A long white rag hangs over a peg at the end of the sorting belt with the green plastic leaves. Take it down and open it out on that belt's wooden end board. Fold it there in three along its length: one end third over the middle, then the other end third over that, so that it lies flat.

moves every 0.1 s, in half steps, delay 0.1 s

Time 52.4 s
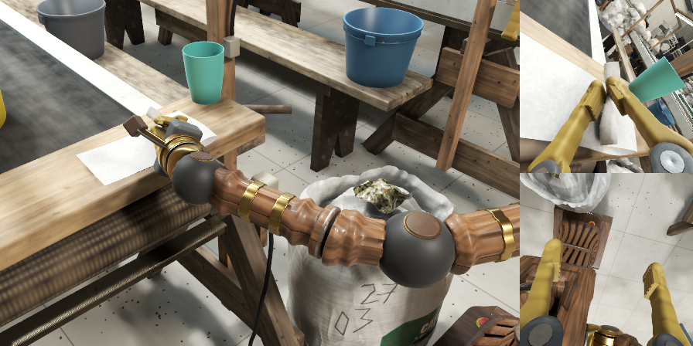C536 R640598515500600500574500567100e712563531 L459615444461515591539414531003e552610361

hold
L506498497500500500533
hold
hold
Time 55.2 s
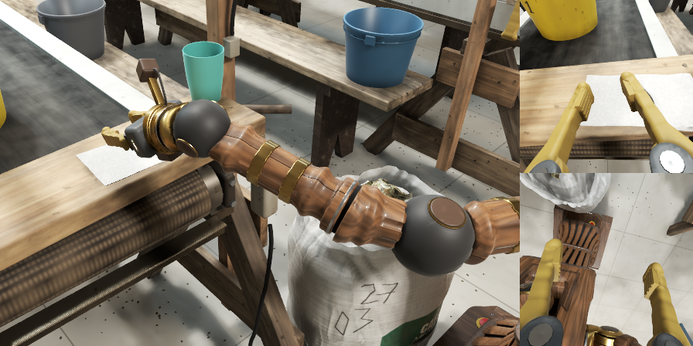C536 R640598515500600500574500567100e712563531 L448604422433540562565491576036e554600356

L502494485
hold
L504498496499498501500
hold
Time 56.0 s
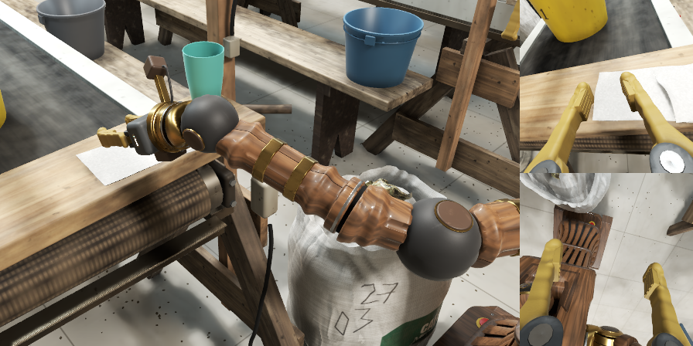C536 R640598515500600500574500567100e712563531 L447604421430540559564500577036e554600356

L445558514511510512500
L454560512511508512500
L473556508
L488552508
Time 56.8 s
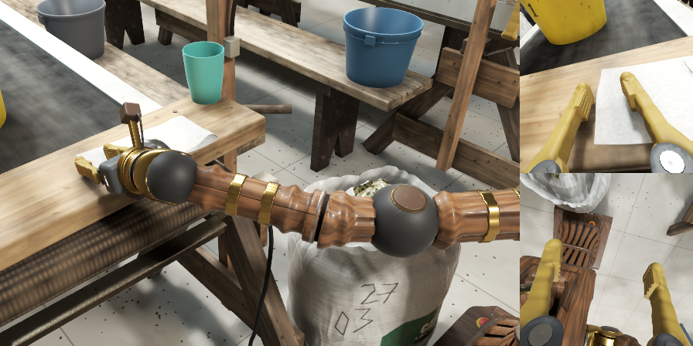C536 R640598515500600500574500567100e712563531 L435619424431531565568499573036e549607371

hold
hold
L513500499
L513502499
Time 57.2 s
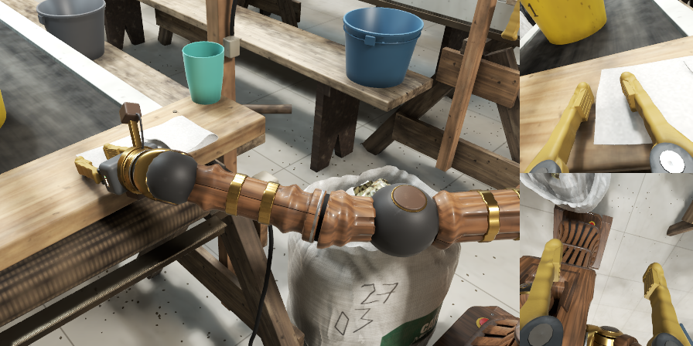C536 R640598515500600500574500567100e712563531 L435619424431531565568499573036e549607372

hold
hold
L513504499
hold
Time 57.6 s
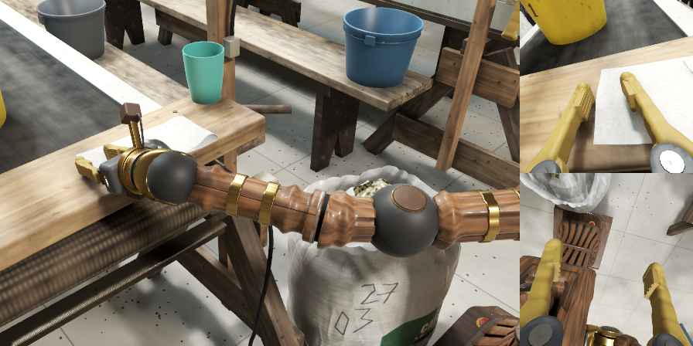C536 R640598515500600500574500567100e712563531 L435619424431531565568499573035e549607372

hold
L511504498500500500471
hold
hold
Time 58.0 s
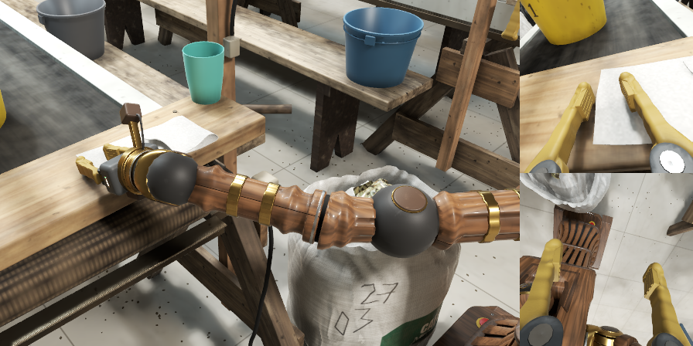C536 R640598515500600500574500567100e712563531 L435619424431531565568499573020e549607372

L513504496
hold
L513504496497500500497
hold
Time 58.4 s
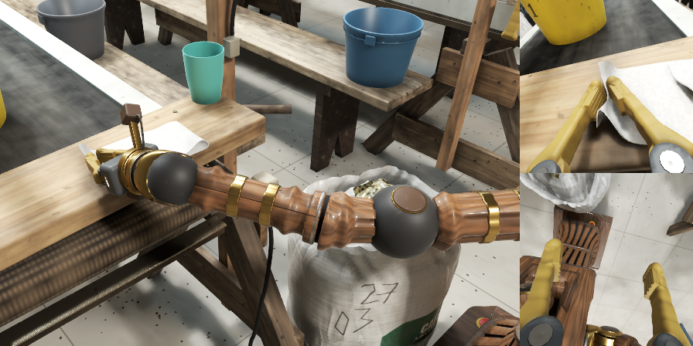C536 R640598515500600500574500567100e712563531 L435619424431531565568499573002e549607371

L511506498497500500505
hold
L511506498500500500497
hold
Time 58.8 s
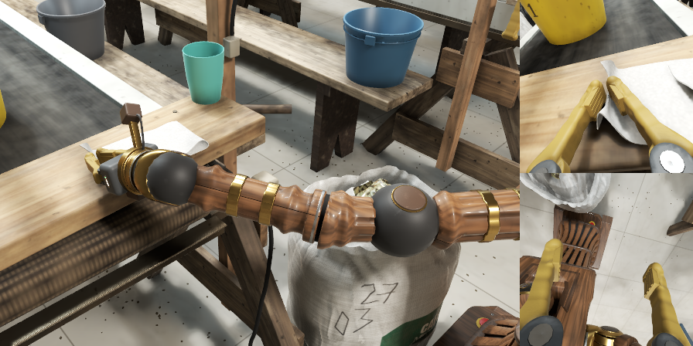C536 R640598515500600500574500567100e712563531 L435619424431531565568499573002e549607372

hold
L513504496497500500505
hold
L511506498499500499497
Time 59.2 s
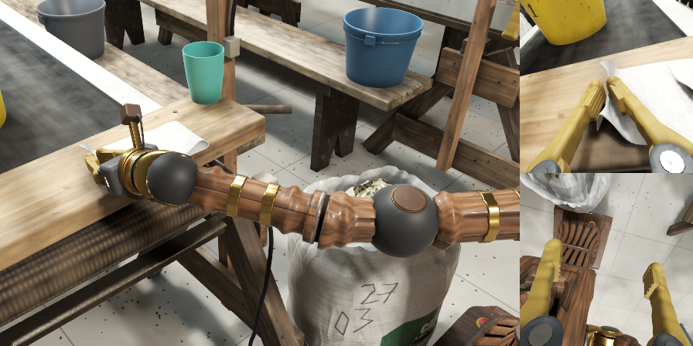C536 R640598515500600500574500567100e712563531 L435619424431531565568499573004e549607372

L511506498500500500500
hold
L513504496499500501505
hold
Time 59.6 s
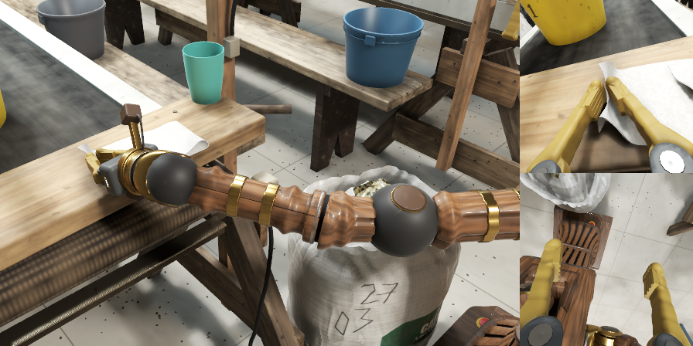C536 R640598515500600500574500567100e712563531 L435619424431530565569499573004e549607372

L513506499499500499497
hold
hold
L511504498497500500505
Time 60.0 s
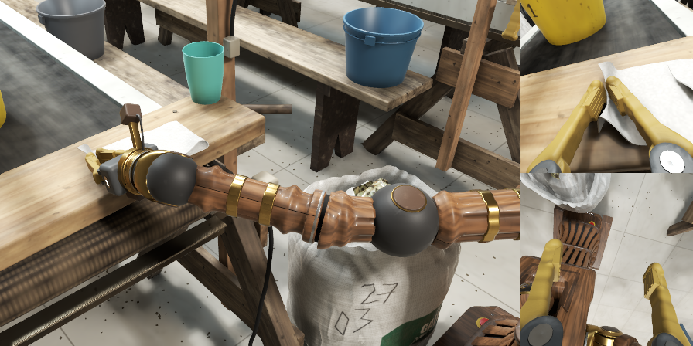C536 R640598515500600500574500567100e712563531 L435619424431531566569499573002e549607372

hold
L513504499499500501497
hold
hold
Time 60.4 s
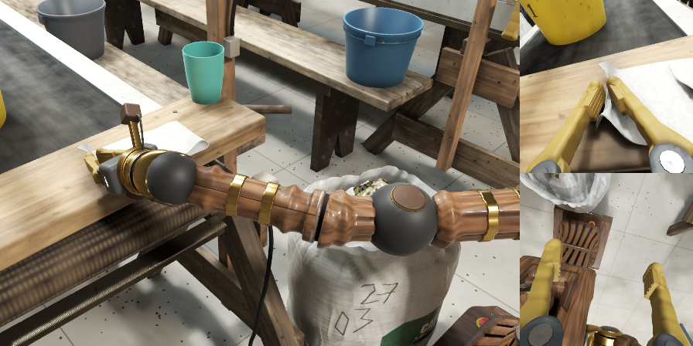C536 R640598515500600500574500567100e712563531 L435619424431531565569500573002e549607372

hold
L513506496499500499505
L517488501496500504500
L524468508490502509497
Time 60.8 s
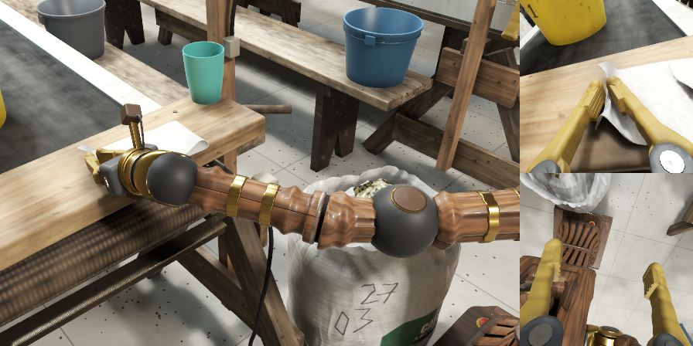C536 R640598515500600500574500567100e712563531 L435619424431531565569500573004e549607371

L535450515481504517500
L543446521476508524500
L547454525473510530500
L549466528471514531505
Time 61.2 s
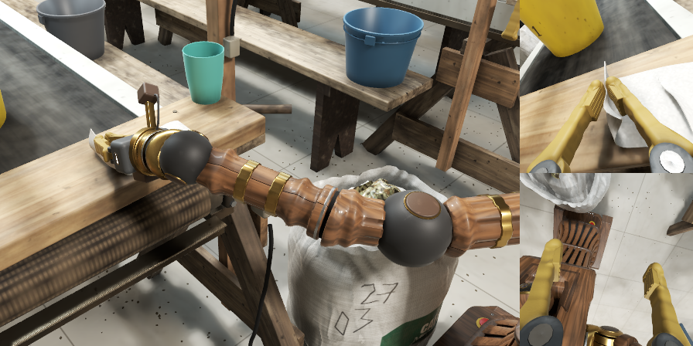C536 R640598515500600500574500567100e712563531 L441611428429530564570519569002e551604363

L551472530471514534500
L552482531471514534497
L551490533473514535500
L552496531473514535504
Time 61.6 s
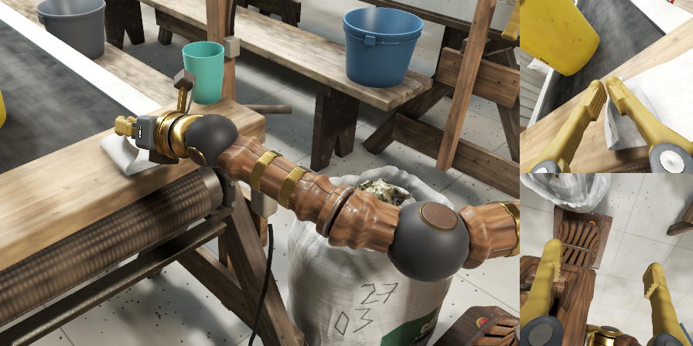C536 R640598515500600500574500567100e712563531 L449608434429527564569545557000e554603356

L552500531473514535500
L545504527476510530500
L530502516486506518500
hold
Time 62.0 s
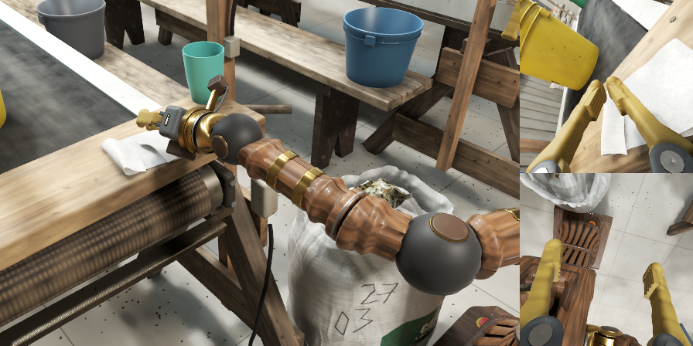C536 R640598515500600500574500567100e712563531 L455608439428523565562565545003e555603352

hold
L506500500
R503500497 L504498499500500500500
hold
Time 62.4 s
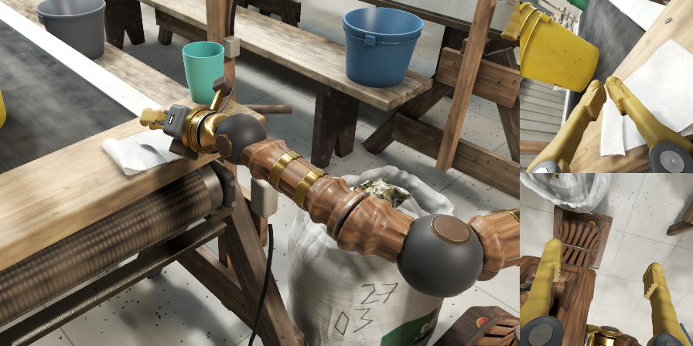C536 R640598515500600500574500567100e712563531 L456609439428523566562565544003e555603352

L506498497503500497500
L506502497512498487500
L506506495518496476500
L505508493525496467500
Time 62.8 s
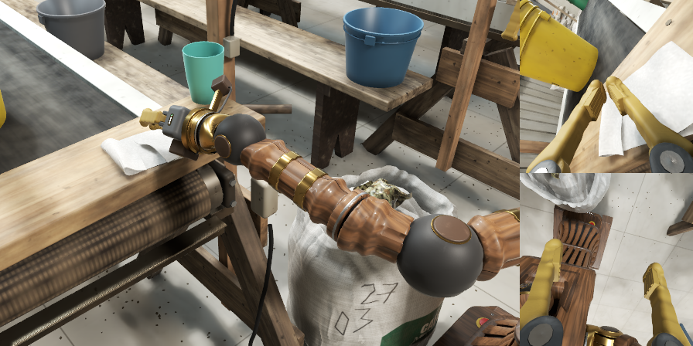C536 R640599515500600500574500567100e712563531 L456609438429524566565558549003e555603352

L505508493526496466500
L505508493526496466500
L503506495526496466500
L505506493526498466500
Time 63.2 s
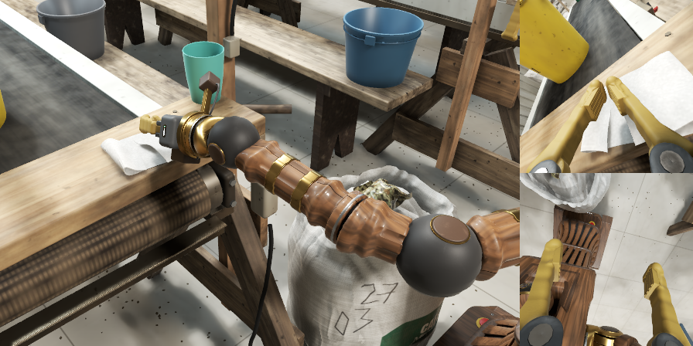C536 R640599515500600500574500567100e712563531 L455611437433528569574535558003e555604353

L505508493526498466500
L503508492526496466500
L502510493523496469500
L503516495518496476500
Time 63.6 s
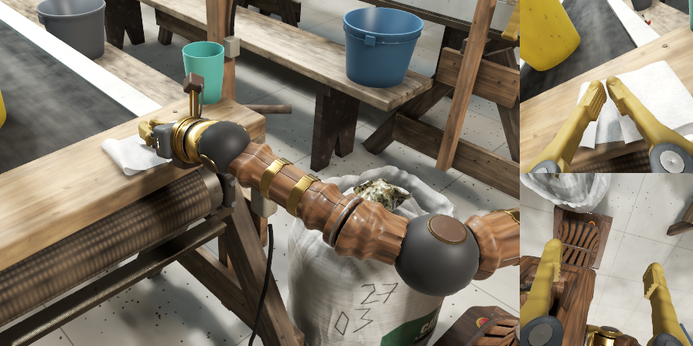C536 R640599515500600500574500567100e712563531 L455613436438531572577509563003e555604353

L503522495512498484500
L503526495
L502526496
L502516496
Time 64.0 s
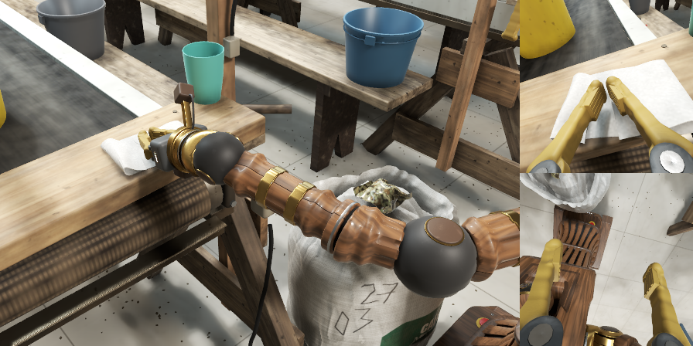C536 R640599515500600500574500567100e712563531 L455617436439531573577500564003e554606354

L503506497
hold
hold
L498498491
L490498485
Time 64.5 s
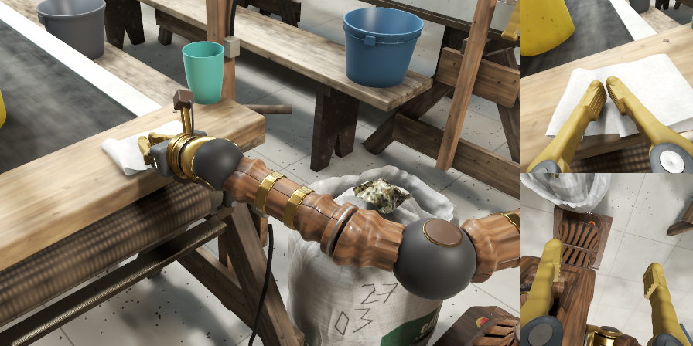C536 R640599515500600500574500567100e712563531 L455619436439531573577500564003e554606354

L483498478500498500500
L480498478500496500500
L479496476
L477494477500494500500
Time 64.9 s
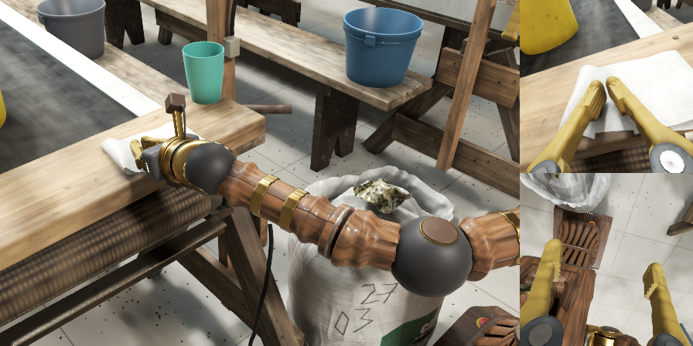C536 R640599515500600500574500567100e712563531 L451619432439531572576500565003e554607356

L479496476500494500500
L477494475500492500500
L477492475501492501500
L476492473500490500500
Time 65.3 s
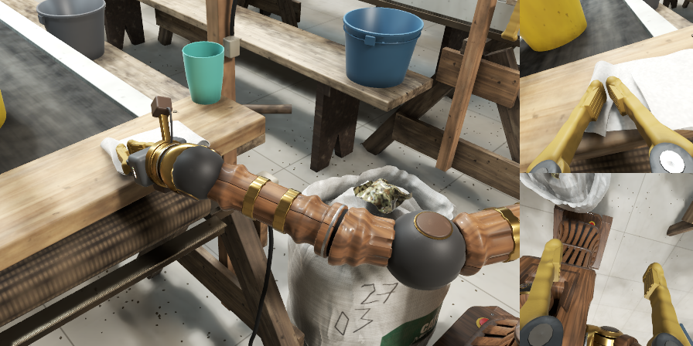C536 R640599515500600500574500567100e712563531 L446618428436531570574500567003e553606359

L476490473500488500500
L475488472500488500500
L475484472500486500500
L475480469500486500500
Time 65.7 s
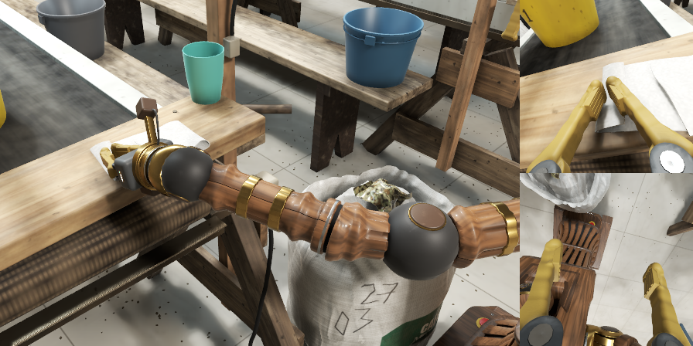C536 R640599515500600500574500567100e712563531 L440617423432531566569500572003e551605363

L475474469500484500500
L476472470500484500500
L487478479
hold
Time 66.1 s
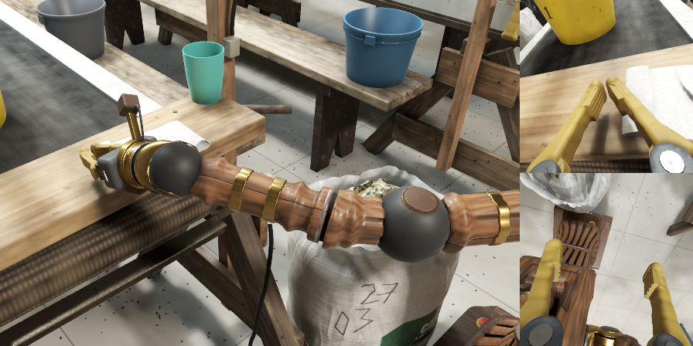C536 R640599515500600500574500567100e712563531 L434613418426531560563499578003e550603369

hold
L511498498500498503500
hold
hold
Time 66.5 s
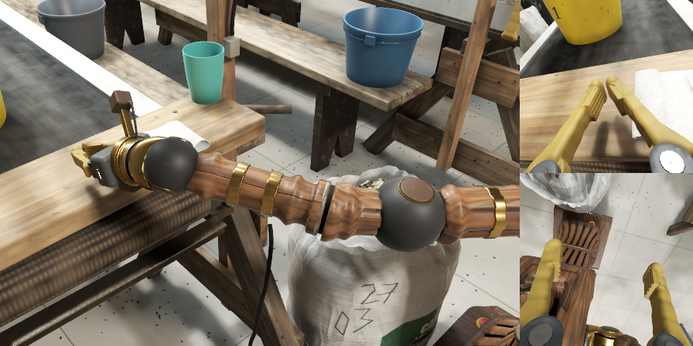C536 R640599515500600500574500567100e712563531 L433612418425531559562500579003e550603369

hold
L532496509500504500500
L554496519500510500500
L571496525500514500500
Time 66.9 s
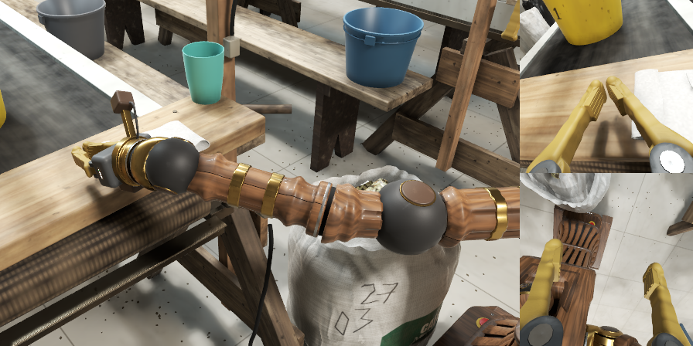C536 R640599515500600500574500567100e712563531 L435612419426531559562500578003e551603363

L582496532500518500500
L594498539500522500500
L586506533500520500500
L562516522
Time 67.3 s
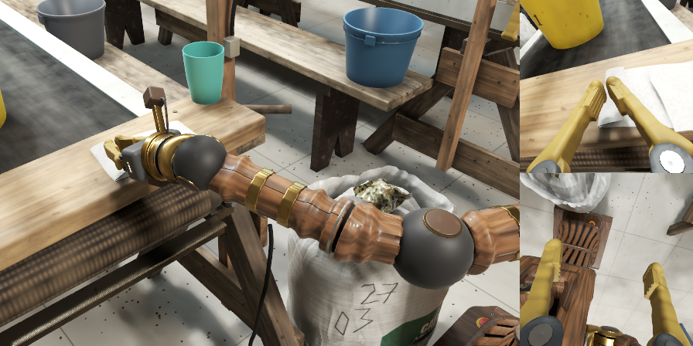C536 R640599515500600500574500567100e712563531 L449612425432531567570500571003e556604351

L535526512501506499500
L518532505
L510526499
L507514499
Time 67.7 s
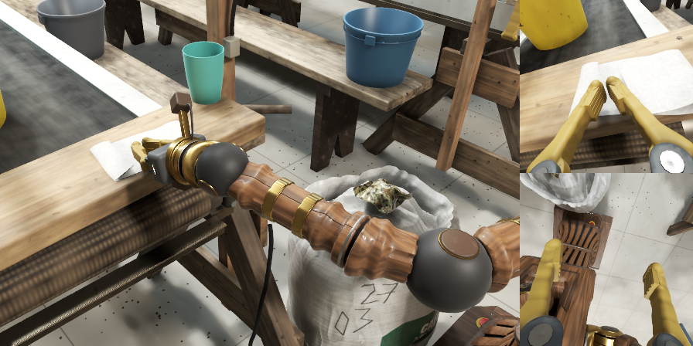C536 R640599515500600500574500567100e712563531 L454617427435531569573500568003e557606348

hold
hold
hold
L495498491
L485498484
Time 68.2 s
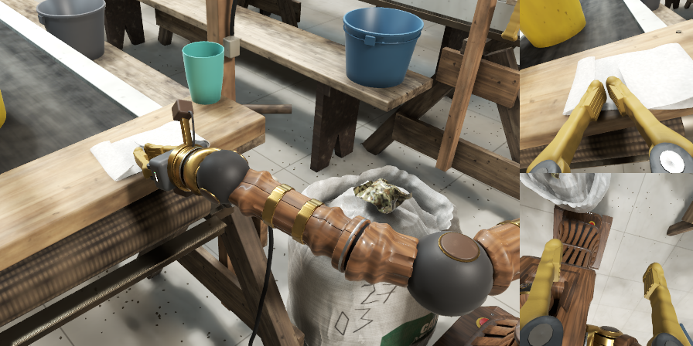C536 R640599515500600500574500567100e712563531 L454618427435531570573500568003e557606348

L477498477
L477498477
L474496480499498501500
L473498484499494501500
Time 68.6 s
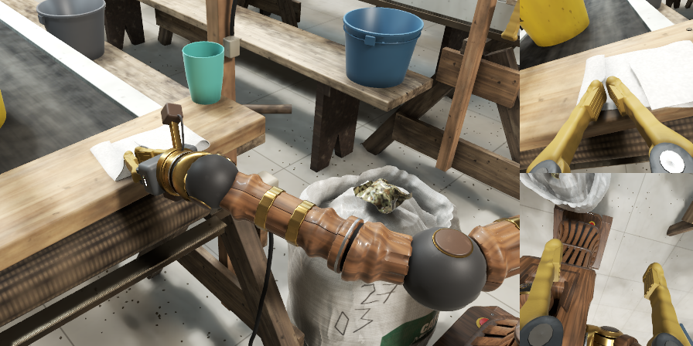C536 R640599515500600500574500567100e712563531 L450619423435531570573500568003e556606351

L469496493499490501500
L469498498500486500500
L467496505500482500500
L467496508500480500500
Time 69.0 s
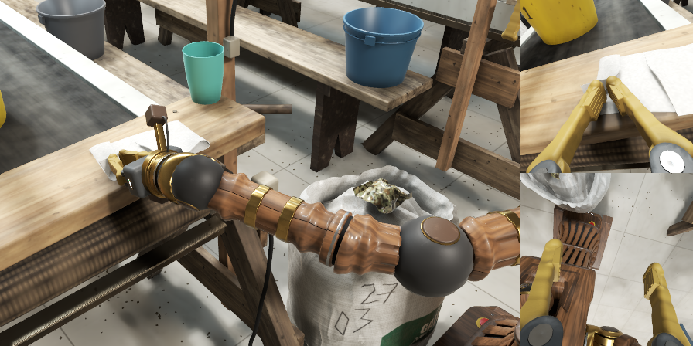C536 R640599515500600500574500567100e712563531 L443619422431531566569500572003e553606357

L468496510500478500500
L470496511500478500500
L472494511500476500500
L473492508500476500500
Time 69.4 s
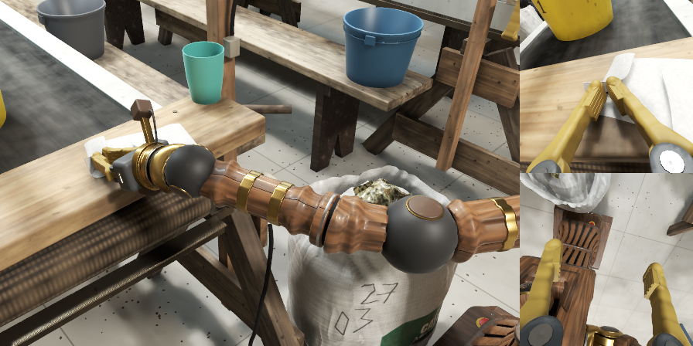C536 R640599515500600500574500567100e712563531 L436619424424531557560500580003e551603365

L479488497500478500500
L485484486500482500500
L496474474
L506466471
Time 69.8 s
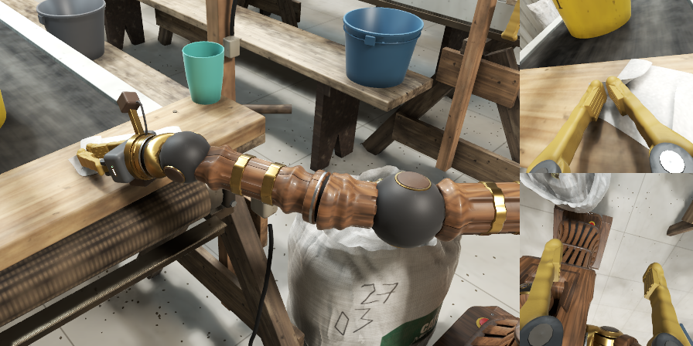C536 R640599515500600500574500567100e712563531 L431617424418532547549500587003e550601371

L517456468499504501500
L526452472499510501500
L524460479501510501500
hold
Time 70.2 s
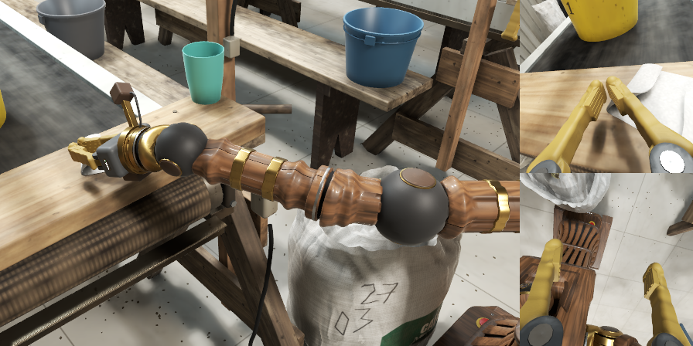C536 R640599515500600500574500567100e712563531 L432610419419532549551500586003e551599368

hold
hold
hold
hold
L543492512499514501540
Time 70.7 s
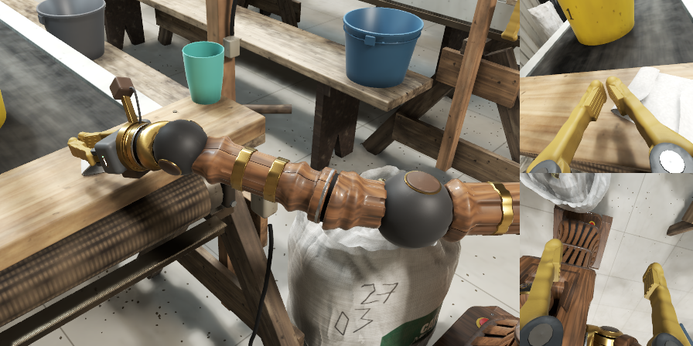C536 R640599515500600500574500567100e712563531 L432609418419531550553500585003e551599367

L576490526499528501540
R503498497 L595492541500540500540
L593502551500544500500
L584512564500546500500
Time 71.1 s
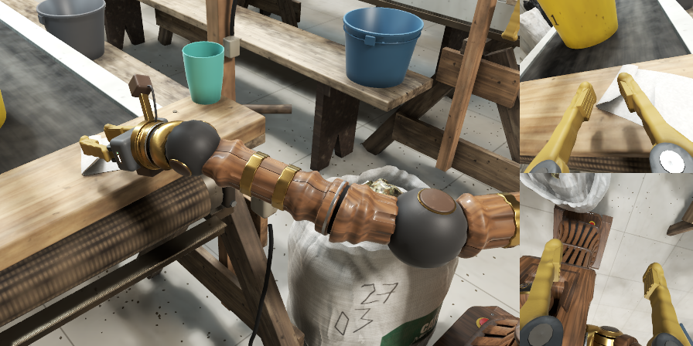C536 R640599514500600500574500567100e712563531 L443608423428531562566500575045e554601357

L576522567500546500500
L563528562500540500500
L548534551500532500500
L531540534500520500500
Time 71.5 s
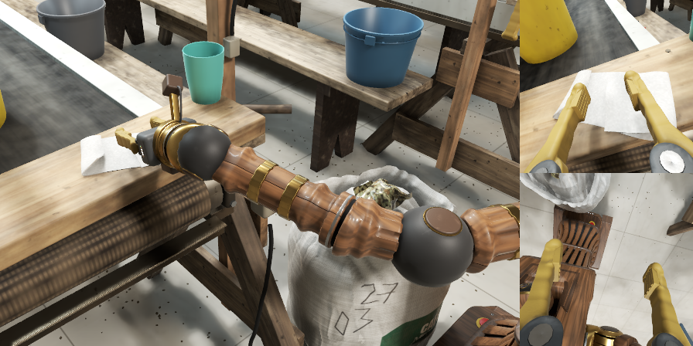C536 R640599515500600500574500567100e712563531 L455612435446531578583501556045e553604356

L514542519
L506530510
hold
L506502500
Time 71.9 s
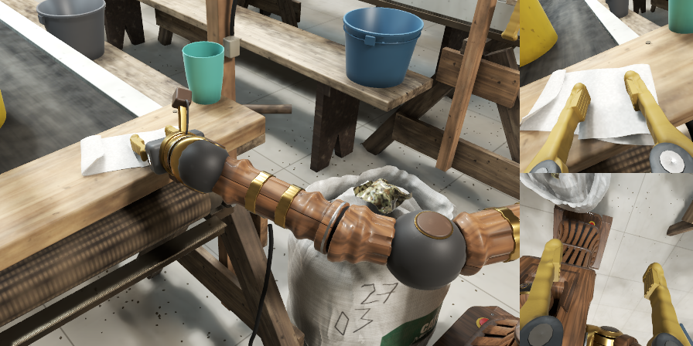C536 R640599515500600500574500567100e712563531 L456619438451531582586501551045e553607358

hold
hold
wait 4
L504502499
hold
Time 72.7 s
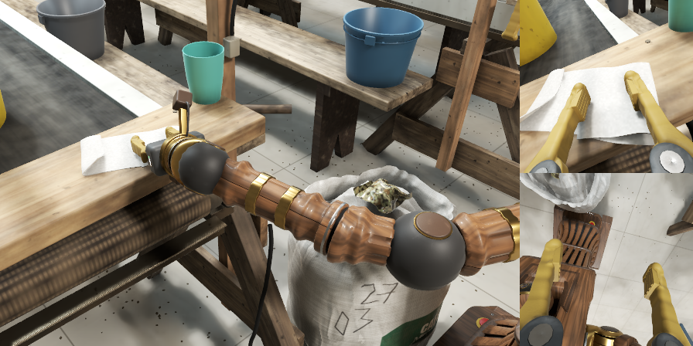C536 R640599515500600500574500567100e712563531 L457619438451531582586501551045e553607358

L504502499500500500500
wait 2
L506502500
L510502505500492500500
L513502512499484499500
L519502518499480499500
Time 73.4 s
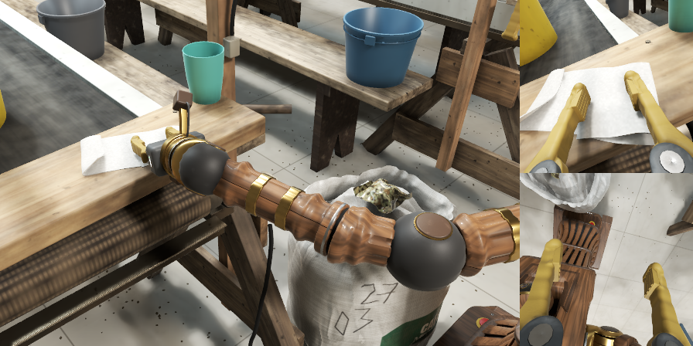C536 R640599515500600500574500567100e712563531 L457619439449530581585500553045e554606356

L520502520499478499500
L521500521500478500500
L521500521500478500500
L521502521500478500500
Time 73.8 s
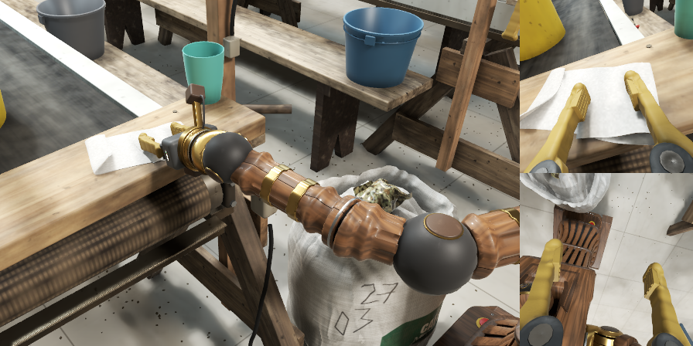C536 R640599515500600500574500567100e712563531 L460619443439531573577500564045e555603353

L521502521499478499500
L519502521499478499500
L519500521500476500500
L519502521500476500500
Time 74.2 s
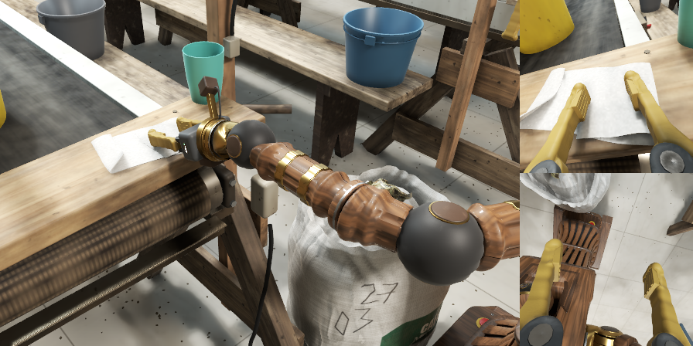C536 R640599515500600500574500567100e712563531 L462619446430531564568501574045e555600354

L520502520501476499500
L517502519501478499500
L516502518500478500500
L513502512500484500500
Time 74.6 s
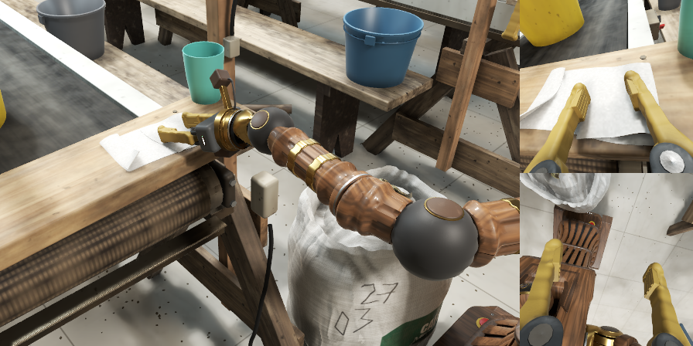C536 R640599515500600500574500567100e712563531 L465619450422531554557500582045e554600357

hold
hold
hold
L504482496
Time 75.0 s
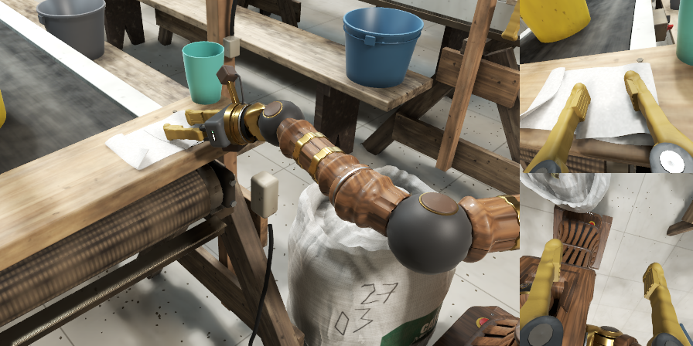C536 R640599515500600500574500567100e712563531 L466619451419531550552500585045e553600358

L506468492
L505456479500502500500
L505458466500506500500
L499466445499512499500
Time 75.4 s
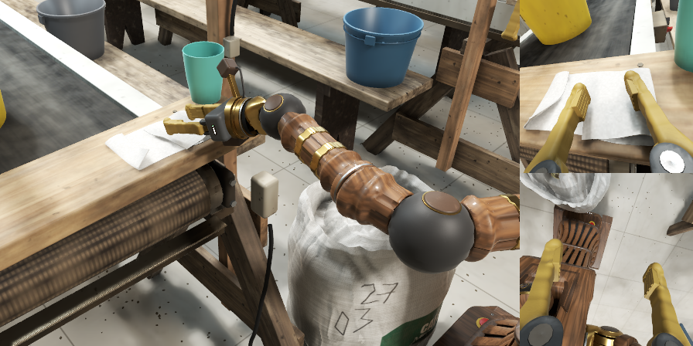C536 R640599515500600500574500567100e712563531 L466614450419531550553500585045e554599355

L494476430497518497500
L492480416497522497500
L491484409500524497500
L491484406500526497500
